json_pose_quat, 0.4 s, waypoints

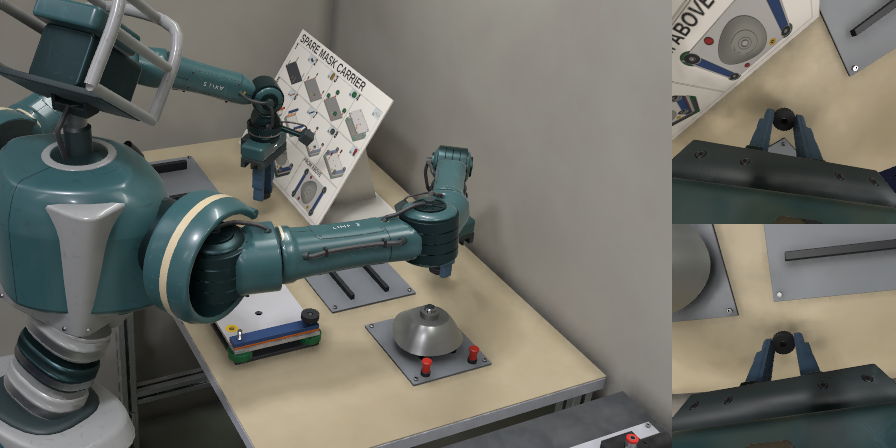R 575 -322 47, 2 0 -100, 39 92 0, 29. L 583 88 54, 1 0 -100, -98 -18 -1, 28. Base. Camera -819 -943 1002, 74 45 -50, 55 -83 6
{"right": {"position": [0.575, -0.322, 0.047], "rotation": [0.010, 0.196, 0.980, 0.000], "gripper": 0.029}, "left": {"position": [0.583, 0.088, 0.054], "rotation": [0.002, -0.768, 0.640, -0.002], "gripper": 0.028}, "base": [0.000, 0.000, 0.000]}

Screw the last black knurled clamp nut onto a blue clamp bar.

{"right": {"position": [0.491, -0.248, 0.067], "rotation": [0.006, -0.009, 1.000, 0.002], "gripper": 0.000}, "left": {"position": [0.522, 0.027, 0.093], "rotation": [0.004, -0.770, 0.638, 0.001], "gripper": 0.000}, "base": [0.000, 0.000, 0.001]}
